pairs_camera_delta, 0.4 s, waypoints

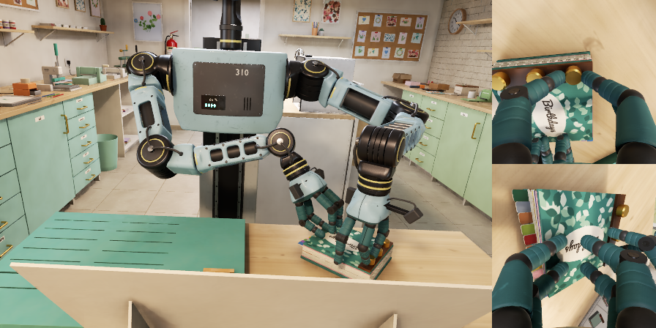R 189 143 764, 48 87 -11, 64 -43 -64, 14, tips 19 -15 132, 19 15 131, -19 15 131, -19 -15 132. L 232 175 676, -5 94 33, -72 20 -67, 16, tips 19 15 131, 19 -17 131, -19 -56 131, -19 56 131. Base. Camera 441, 4 -94 -33

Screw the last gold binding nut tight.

R: position x=+0 y=+12 z=+2 rotation rx=+0.2 ry=+0.0 rz=+0.5 grip=+14 thumb thumb_x=+0 thumb_y=-14 thumb_z=+2 index index_x=+0 index_y=+0 index_z=+0 middle middle_x=+0 middle_y=-1 middle_z=+0 ring ring_x=+0 ring_y=-20 ring_z=+3 | L: position x=+4 y=+1 z=+2 rotation rx=-0.1 ry=+12.9 rz=+4.4 grip=-15 thumb thumb_x=+0 thumb_y=-4 thumb_z=-1 index index_x=+0 index_y=+6 index_z=-2 middle middle_x=+0 middle_y=+0 middle_z=+0 ring ring_x=+0 ring_y=+0 ring_z=+0 | base forward=+0 left=+0 turn_left=+0.0
